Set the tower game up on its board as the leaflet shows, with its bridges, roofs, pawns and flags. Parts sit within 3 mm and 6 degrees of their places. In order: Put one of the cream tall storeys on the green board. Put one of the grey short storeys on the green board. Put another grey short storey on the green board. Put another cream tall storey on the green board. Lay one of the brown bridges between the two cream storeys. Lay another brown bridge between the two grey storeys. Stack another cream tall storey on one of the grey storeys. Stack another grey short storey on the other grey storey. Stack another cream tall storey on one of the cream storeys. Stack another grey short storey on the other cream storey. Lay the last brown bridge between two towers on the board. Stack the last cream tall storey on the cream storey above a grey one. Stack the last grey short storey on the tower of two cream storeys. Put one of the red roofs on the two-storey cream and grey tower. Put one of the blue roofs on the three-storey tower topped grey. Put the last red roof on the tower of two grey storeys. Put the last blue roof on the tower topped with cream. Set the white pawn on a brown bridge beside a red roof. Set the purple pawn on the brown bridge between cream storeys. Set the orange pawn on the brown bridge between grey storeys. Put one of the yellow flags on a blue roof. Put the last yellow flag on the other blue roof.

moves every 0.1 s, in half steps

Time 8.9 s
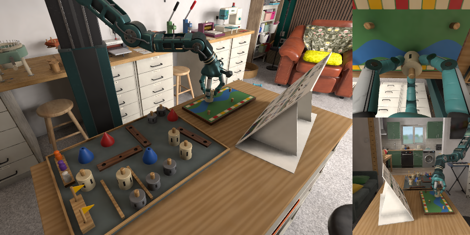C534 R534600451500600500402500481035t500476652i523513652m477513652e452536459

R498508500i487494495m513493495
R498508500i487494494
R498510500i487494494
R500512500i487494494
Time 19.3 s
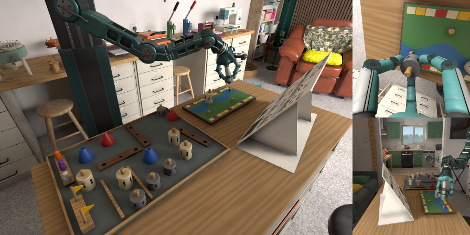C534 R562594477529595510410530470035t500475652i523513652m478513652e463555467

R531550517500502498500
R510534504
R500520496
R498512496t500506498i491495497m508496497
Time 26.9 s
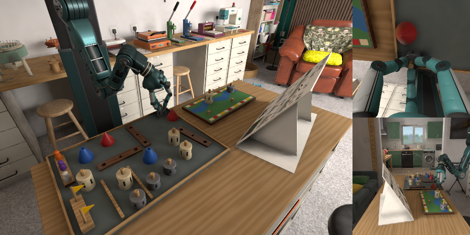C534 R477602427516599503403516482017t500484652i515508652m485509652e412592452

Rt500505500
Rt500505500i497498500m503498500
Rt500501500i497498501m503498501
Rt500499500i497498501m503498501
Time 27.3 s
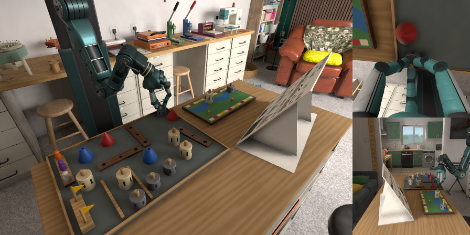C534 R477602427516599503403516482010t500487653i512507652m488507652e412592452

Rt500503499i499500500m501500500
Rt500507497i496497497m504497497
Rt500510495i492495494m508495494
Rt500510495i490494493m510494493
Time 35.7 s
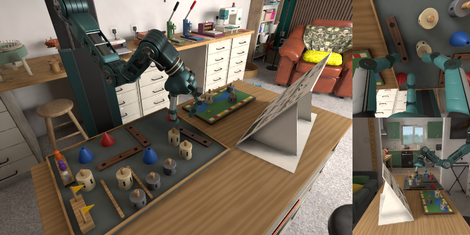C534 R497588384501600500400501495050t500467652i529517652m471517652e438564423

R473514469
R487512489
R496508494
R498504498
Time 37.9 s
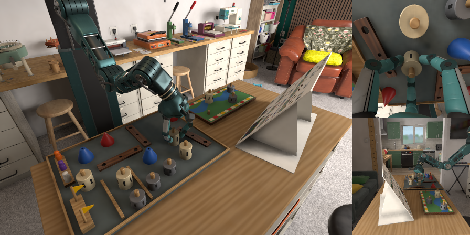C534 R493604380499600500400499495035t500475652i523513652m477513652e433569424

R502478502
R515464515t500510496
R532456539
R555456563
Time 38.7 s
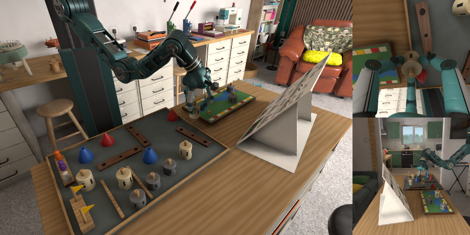C534 R515590406499600500400499495035t500475652i522513652m478513652e446564433

R583488598502498498500
R572502587
R557516567
R536524542
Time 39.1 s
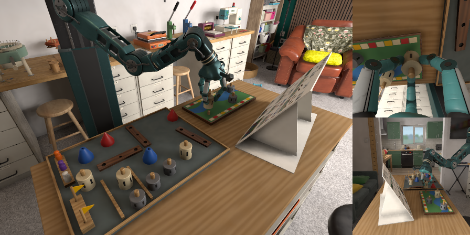C534 R528591421499600500400500494035t500475652i523513652m478513652e455560443

R513526517
R500522502
R498514498
hold
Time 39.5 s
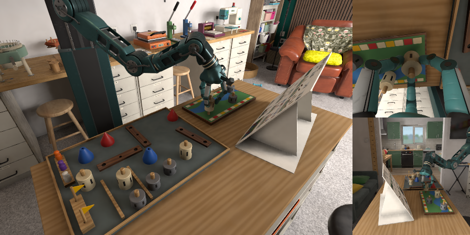C534 R530596423500600500400500494035t500475652i523513652m478513652e455561445

hold
hold
R500500500
R500504500498502500500
R500510500
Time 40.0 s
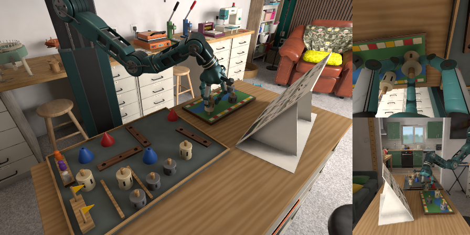C534 R530596423500600500400500494035t500475652i523513652m478513652e455562445

R500510502
R500510502
R498510500
R498510500
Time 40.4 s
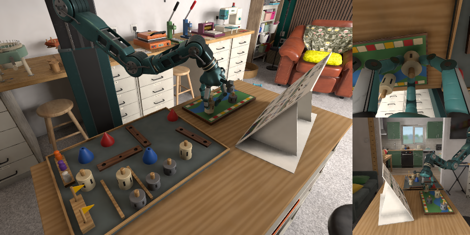C534 R530598424500600500400500495035t500475652i523513652m478513652e454563445

R500510500
R500510502
R500510500
R500510500
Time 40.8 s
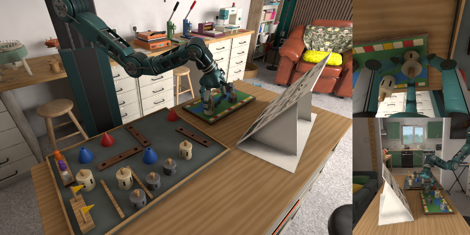C534 R530600424500600499400500495035t500475652i523513652m478513652e454563445

R500510500
R500510500
R500510500
R500512500
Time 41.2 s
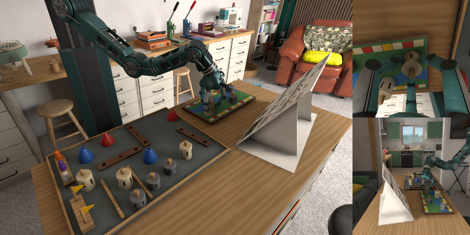C534 R530602424500600499400500495035t500476652i523513652m478513652e453564446

R500500500
hold
hold
hold
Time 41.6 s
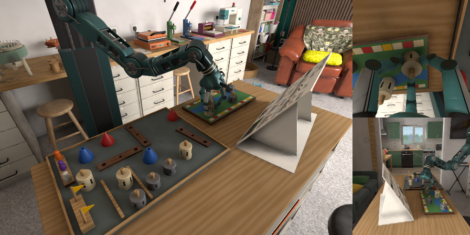C534 R530602424500600500400500495035t500475652i523513652m478513651e453564446

R500500500
hold
Rt500505498i494496498m506496498
Rt500499500i499500500m501500500
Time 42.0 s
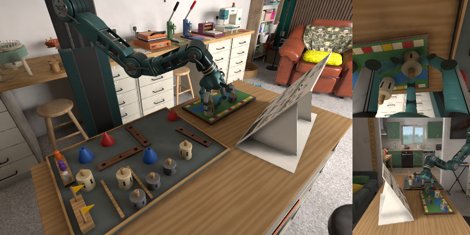C534 R530602424500600500400500495035t500475652i523513652m477513652e453564446

Ri501500500m499500500
Rt500498500i501501500m499501500
Rt500498500i502501500m498501500
Rt500497500i502501500m498501500
Rt500494500i504503500m495503500
Rm496502500
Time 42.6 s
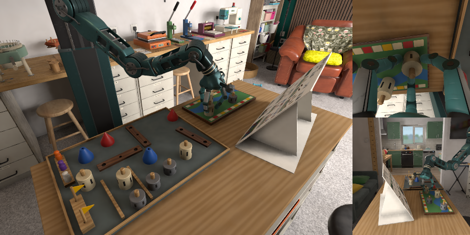C534 R530602424500600500400500495046t500469652i527516652m473516652e453564446

hold
hold
R500496500
R500488500
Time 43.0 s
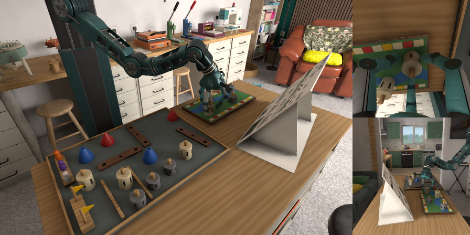C534 R530601424500600500400500495050t500467652i529517652m471517652e453564446

R500474500
R498460500
R498458500
R500466500
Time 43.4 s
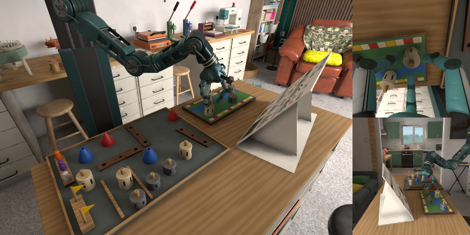C534 R530594424500600499400500495050t500467652i529517652m471517652e455562445

R500480500500500500500
hold
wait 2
Rt500497501i502501501m498501501
Rt500485504i513507504m487507504
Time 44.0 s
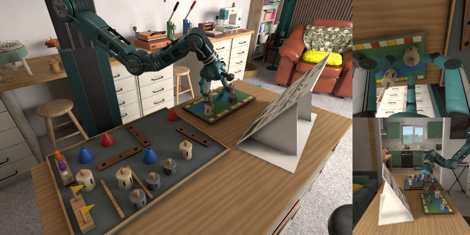C534 R530592424500600499400500495051t500467652i529517652m471517652e455561445

Rt500467504i529516504m471517504
Rt500458500i538522500m462522500
Rt500464497i533519497m467519497
Rt500479496
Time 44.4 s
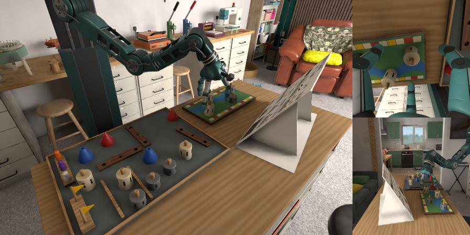C534 R530592424500600499400500495133t500425655i564537655m436537655e455561445

Rt500490497i509505497m491505497
hold
hold
hold
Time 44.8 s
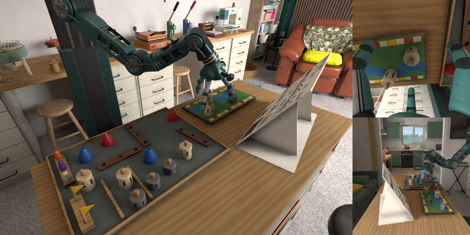C534 R530592424500600499400500495148t500415652i573542653m427542653e455561445

hold
R492490496500502500500t500510500i495497500m505497500
R480482491500504500500t500514501i490494500m510494500
R455478478500508500500t500513500i490494500m510494500
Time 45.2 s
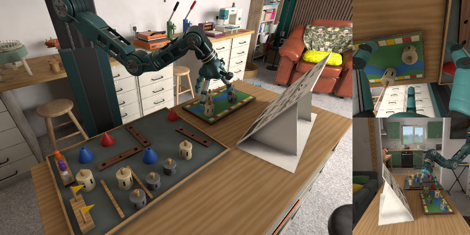C534 R528590423500600499400500496140t500423652i568539653m432539653e455561444

R430478465500510500500t500508500i490494500m510494500
R408482454500514500500t500505500i490494500m510494500
R391488449502518500500t500504500i490494500m510494500
R383494445502520502500t500505500i490494500m510494500
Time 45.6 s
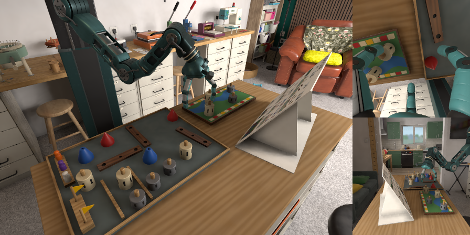C534 R510586414502600499400502506114t500432653i556532653m444532653e445570440

R383496445500520502500t500506500i490494500m510494500
R385500447500520502500t500508500i490494500m510494500
R383506447500520504500t500508500i490494500m510494500
R383510445500520504500t500509500i490494498m510494498
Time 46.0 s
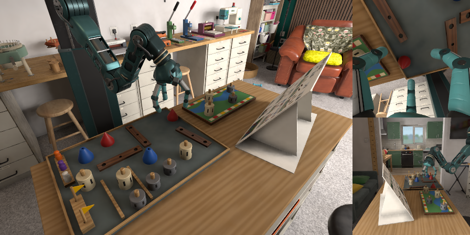C534 R485586403501600499402501521091t500441653i544525653m456525653e432577435

R387512445502518502500t500509500i490494493m510494493
R400518451502516502500t500509500i490494489m510494489
R416522460500514502500t500509500i490494486m510494486
R447520474500510502500t500512493i496498493m504498493
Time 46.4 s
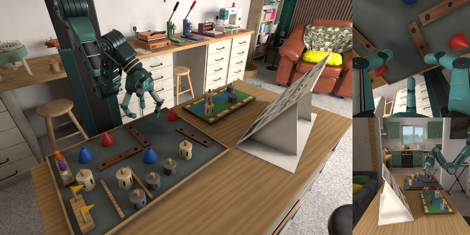C534 R463590392501600500406501533063t500452653i531518642m469518642e420582432

R473516489t500512489i497498494m503498494
R490512496t500511487
R496506498t500508494i498499498m502499498
R498502498t500504502i495497497m505497497
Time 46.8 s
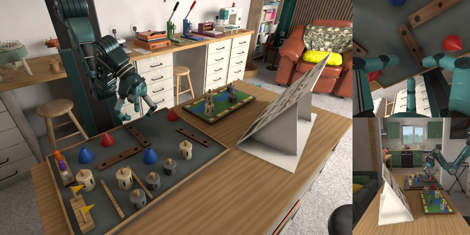C534 R460592391500600500406500535049t500466640i528516637m472516637e417584433

Rt500499501i501500500m499500500
Rt500501496i501500500m499500500
Rt500500495
R500502500
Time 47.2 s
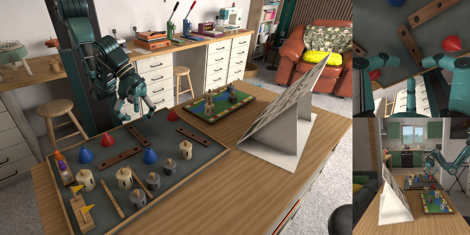C534 R459593391500600500406500535047t500468639i527516636m473516636e417584433

R500514500t500500498
R500530500
R500554500
R498572500
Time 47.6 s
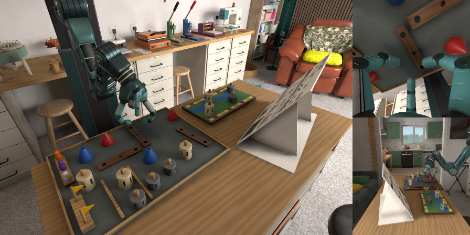C534 R459599391500600500406500535047t500468637i527516636m473516636e414586436

R498572500498502500500
R500560502
R500540502
R500524500
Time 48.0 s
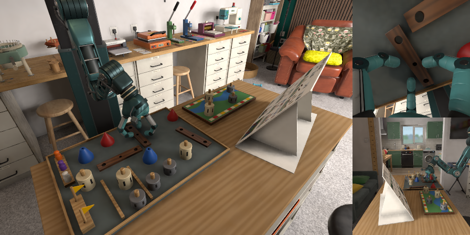C534 R459612391500600500407500536047t500468637i527516636m473516636e410590442

hold
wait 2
R500500500
hold
R500502500
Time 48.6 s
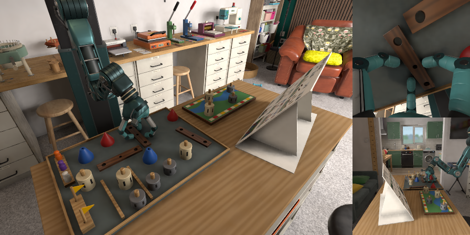C534 R459613391500600499407500536047t500468637i527516636m473516636e410590443

Rt500502500i498499500m502499500
Rt500505500i496498500m504498500
hold
Ri496498500m504498500
